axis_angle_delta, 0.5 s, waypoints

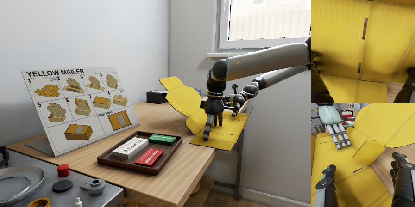R 563 -131 880, 61 72 -33, 78 -62 10, 126, tips 0 -75 145, 23 74 147, 0 74 147, -23 74 146. L 600 126 838, 7 -2 -100, 12 99 -1, 126, tips 0 103 125, 23 -103 128, 0 -102 129, -23 -102 129. Base. Camera 549 1008 1138, 30 -93 -20, -95 -31 -1

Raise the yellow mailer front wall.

right position: 7.3 -0.8 -0.3; rotation: 0.04 -0.07 1.00 2.5; thumb: 0.0 0.0 0.0; middle: 0.0 0.0 0.0; ring: 0.0 0.0 0.1
left position: -0.4 0.2 -1.2; rotation: 0.99 -0.08 -0.14 2.2; thumb: 0.0 -0.4 0.4; index: 0.0 0.8 0.6; middle: 0.0 -0.1 -0.1; ring: 0.0 0.0 0.0
base: 0.0 0.0 0.0
